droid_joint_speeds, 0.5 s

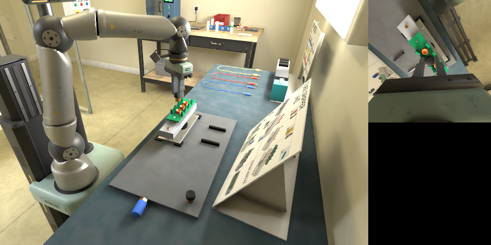R joints -59 3 -19 93 1 85 -18, 354 272 167, 0 0 -100, -85 53 0, 26. Torso joints 319. Camera 662 -438 529, -31 78 -54, 92 38 2

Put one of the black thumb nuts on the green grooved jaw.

[-0.16, 0.37, -0.03, -0.38, 0.13, 0.03, -0.52, 0.88, 0.000]
